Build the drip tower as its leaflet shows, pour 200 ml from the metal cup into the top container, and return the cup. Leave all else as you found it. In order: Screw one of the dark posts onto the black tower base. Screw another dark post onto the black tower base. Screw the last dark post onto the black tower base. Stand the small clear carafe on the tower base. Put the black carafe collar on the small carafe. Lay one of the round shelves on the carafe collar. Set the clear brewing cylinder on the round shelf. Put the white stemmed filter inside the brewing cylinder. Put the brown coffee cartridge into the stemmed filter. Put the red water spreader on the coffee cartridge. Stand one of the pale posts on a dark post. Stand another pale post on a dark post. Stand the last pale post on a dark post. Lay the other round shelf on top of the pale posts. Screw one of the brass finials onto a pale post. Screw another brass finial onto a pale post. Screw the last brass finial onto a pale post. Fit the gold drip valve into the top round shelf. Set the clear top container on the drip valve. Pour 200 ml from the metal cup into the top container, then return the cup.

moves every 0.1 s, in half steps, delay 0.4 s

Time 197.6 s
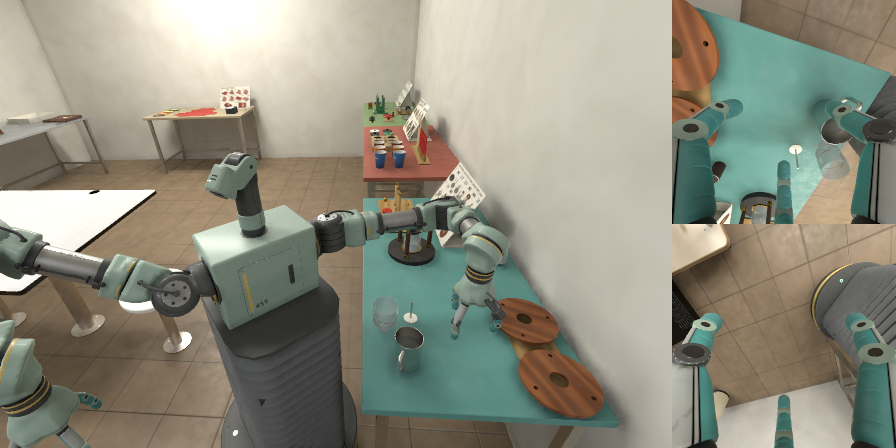C530 R368659328500600500582500558142t500418647i571541647m429541647e325575377 L579660397500600500425500433103t500560647i552470647m448470647e580617466

L550516496500454498500
L548518498500454498500
L548518496500454498500
L548518496500454500500
L548518496500454500500
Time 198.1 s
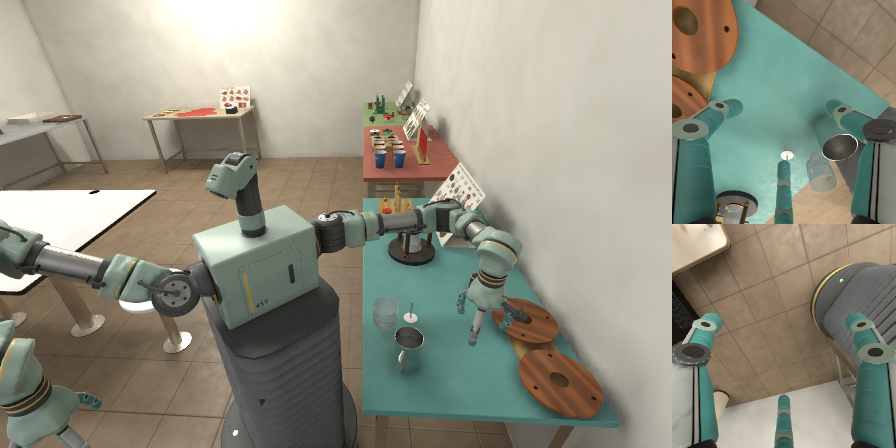C530 R368659328500600500582500557142t500418647i571541647m429541647e325575377 L586663396499600500443499418103t500560647i552470647m448470647e580619465

L548520496500454500500
L546522496500452498500
L546524496500452498500
L544524496500454498500
L544524498500454498500
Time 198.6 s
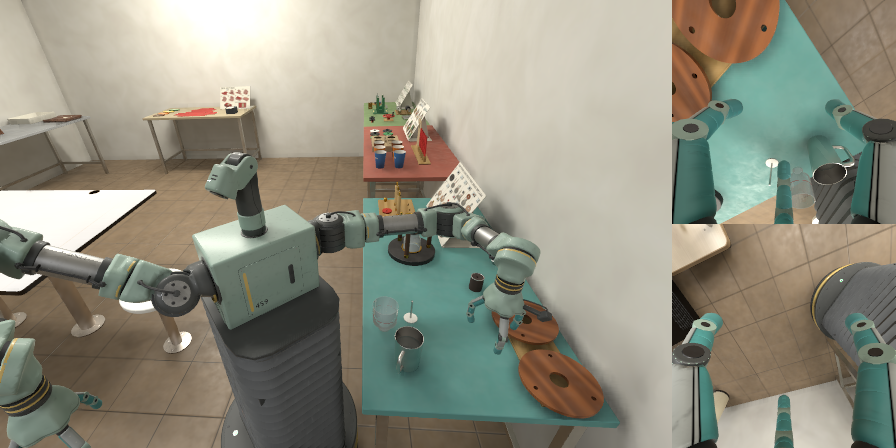C530 R368659328500600500582500557142t500418647i571541647m429541647e325575377 L597668395499600500477500403103t500560647i552470647m448470647e581621463

L542526497500454500500
L542528497500454500500
L542530497498454500500
L540528497498454498500
L540530499500454498500
